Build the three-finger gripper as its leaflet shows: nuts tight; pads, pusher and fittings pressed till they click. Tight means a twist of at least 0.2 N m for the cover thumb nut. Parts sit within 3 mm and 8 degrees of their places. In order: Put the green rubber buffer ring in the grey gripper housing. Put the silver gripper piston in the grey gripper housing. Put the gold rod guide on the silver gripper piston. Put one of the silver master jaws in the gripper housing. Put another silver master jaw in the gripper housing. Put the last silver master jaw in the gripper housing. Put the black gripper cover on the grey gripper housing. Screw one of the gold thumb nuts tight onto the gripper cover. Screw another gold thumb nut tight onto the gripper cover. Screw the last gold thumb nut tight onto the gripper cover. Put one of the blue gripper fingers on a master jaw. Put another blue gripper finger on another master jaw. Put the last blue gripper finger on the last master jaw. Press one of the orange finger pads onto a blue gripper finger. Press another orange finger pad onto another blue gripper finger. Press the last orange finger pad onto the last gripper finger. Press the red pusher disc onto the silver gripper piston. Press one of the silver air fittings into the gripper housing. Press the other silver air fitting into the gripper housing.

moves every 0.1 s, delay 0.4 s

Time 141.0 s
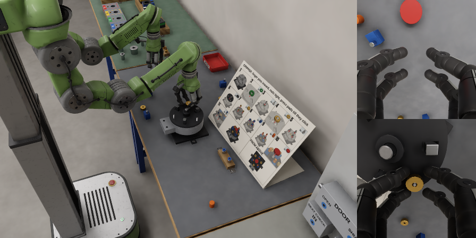C544 R508726511500600501416500554017t518483646i518517647m482516646r482484647e445682470 L469722575500600500522500598025t519521647i518480646m482479647r482521646e401687550

R499500500500445500500i500503501
R499500499500445500500
R499500499500445500500m500502501r500500501
R500500499500445500500
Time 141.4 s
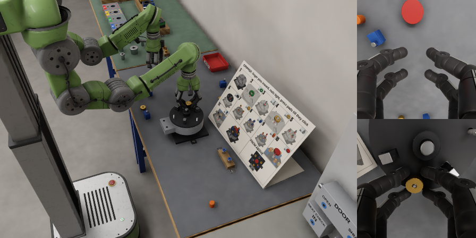C544 R507727510500600501402500478015t519484646i518515646m482516646r482484647e444680469 L469721575501600500522500598025t519521647i518480646m482479647r482521646e401687550

R500501499500447500500m500501500
R500500499500458500500m500501500
R499500499501471500500
R499500499501485500500
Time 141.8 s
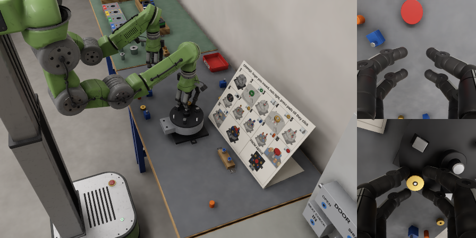C544 R507726511499600500447499415017t519484646i518516647m482516647r482483646e443677469 L469721575501600500522500598025t519521647i518480646m482479647r482521646e401687550

hold
Rr500501499
hold
R499500500500499500500t500502500i500497500m500498500r500502499
